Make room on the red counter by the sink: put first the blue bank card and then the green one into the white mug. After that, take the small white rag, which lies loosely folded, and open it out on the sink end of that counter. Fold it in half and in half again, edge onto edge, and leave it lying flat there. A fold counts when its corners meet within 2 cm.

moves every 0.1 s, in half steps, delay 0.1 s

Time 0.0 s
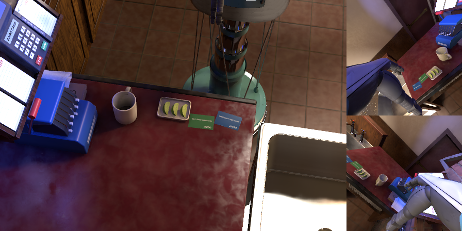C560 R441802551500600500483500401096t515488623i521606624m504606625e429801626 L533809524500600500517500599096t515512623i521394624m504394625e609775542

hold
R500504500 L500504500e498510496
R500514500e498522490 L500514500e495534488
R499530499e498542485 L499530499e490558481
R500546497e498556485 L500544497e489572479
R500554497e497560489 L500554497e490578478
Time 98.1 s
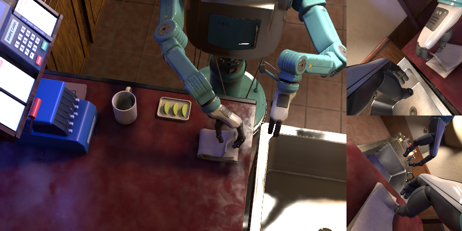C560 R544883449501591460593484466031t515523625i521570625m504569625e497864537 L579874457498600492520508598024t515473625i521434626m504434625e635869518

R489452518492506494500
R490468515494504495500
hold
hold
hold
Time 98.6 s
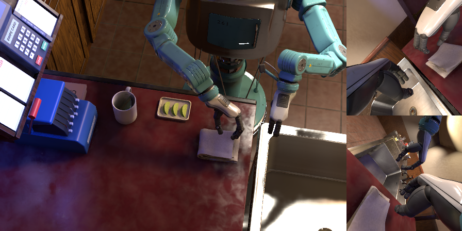C560 R543876452502589455591480463030t515524625i521570625m504569625e488862538 L579874457498600492521508598024t515473625i521434626m504434625e635869518

hold
R495502506500506492500t500497500i500503500m500503500 L491504505497502505500t500503500i500497500m500497500
R488506510498514486500 L481510508492504509500
R482512516498522480500 L472514512489506512500
R480512518499524477500 L467514514488508514500
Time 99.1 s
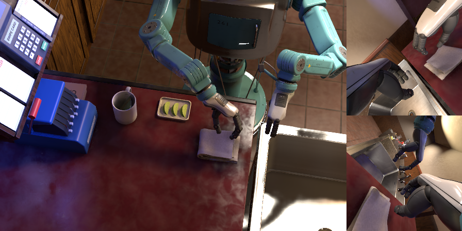C560 R541877453505589454587473458035t515522625i521572625m504572625e484865539 L576876458494599488522513597028t515475624i521431626m504432626e636871518

R481514520499526475500 L467516514486508517500
R481514520499526475500 L467516514486508517500
R479514521498526473500 L467516514486508517500
R481514520498526473500 L465516515487508519500
R483514520499526475500e461530522 L465518515485508519500
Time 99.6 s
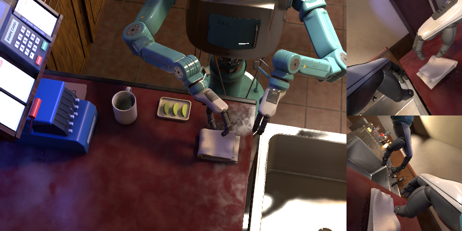C560 R536880458514586451566455440036t515521625i521572625m504572625e469874544 L567879461479595477526528592029t515475625i521431626m504431626e639880520

R482514518501526475500 L467518514484508517500
R484516517501526475500 L466520512486508515500
R486518515499526475500 L465520510486508517500e507534510
R486524515499526475500 L459526510486508517500
R486530517498526473500 L457534511486508517500
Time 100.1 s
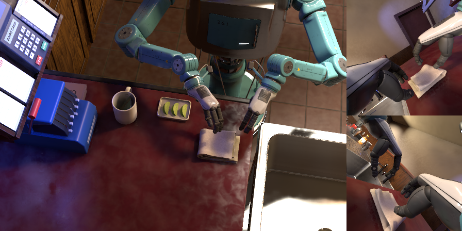C560 R532884462520582446539442428036t515521625i521572625m504572625e461884549 L557884464463587467526544586029t515475625i521431626m504431626e641890522

R488536514498526473500 L450540509486508517500
R490540509498526478500 L452542506486508517500
R495534506499522482500 L459536504488508514500
R497526505499516484500 L470528503491506511500
R499514502 L482516503
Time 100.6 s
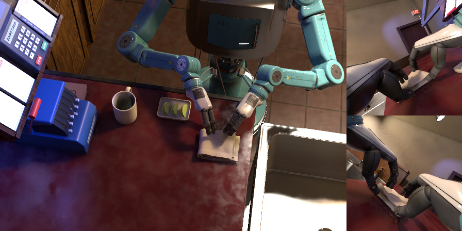C560 R530892465524576440510436424036t515521625i521572625m504572625e461899554 L545893465449577461525557578029t515475625i521431626m504431626e638902525

hold
hold
hold
L497502488
L493504477
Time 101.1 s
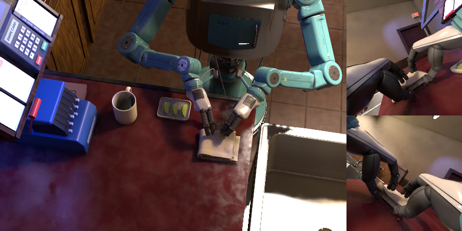C560 R530893465525575439507436423036t515521625i521572625m504572625e462901555 L543894466448575460525558577029t515475625i521431626m504431626e637905526

L492504473
L493502477
L495502485
hold
hold
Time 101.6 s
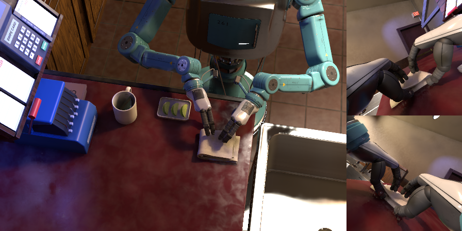C560 R530893465525575439507436423036t515521625i521572625m504572625e462901555 L542895460448575460525558577029t515475625i521431626m504431626e634904525

Lt500496500i500504500m500503500
Lt500494500i500506500m500506500
Lt500494500i500506500
Lt500495500i500506500m500506500
Lt500495500i500506500m500506500
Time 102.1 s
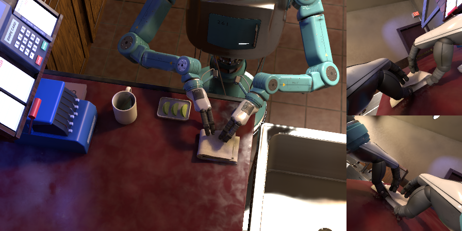C560 R530893465525575439507436423036t515521625i521572625m504572625e462901555 L542895460448575460525558577019t515470625i521437626m504436626e634904525

Lt500495500i500506500m500506500
Lt500495500i500506500m500506500
Lt500495500i500506500m500506500
Lt500495500i500507500m500506500
Lt500494499i500507499m500507499
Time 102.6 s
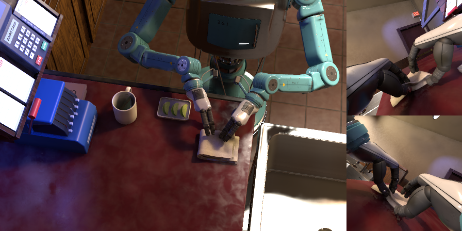C560 R530893465525575439507436423036t515521625i521572625m504572625e462901555 L542895460448575460525558577005t515465625i521444626m504444626e634904525

Lt500493499i500508498m500508499
Lt500497499i500507498m500508499
Lt501483494i499512495m501507496
L500500500t503469487i497521491m501511493
Lt505459479i496527486m501514490
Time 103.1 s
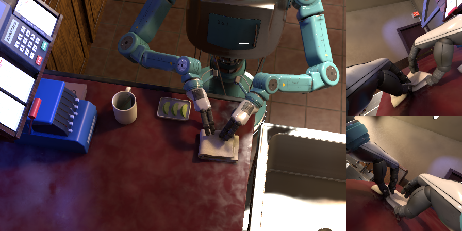C560 R530893465525575439507436423036t515521625i521572625m504572625e462901555 L542895460448575460525558577001t516465625i522449626m504448627e634904525

Lm501515491
Lt504460480m501514492
hold
hold
hold
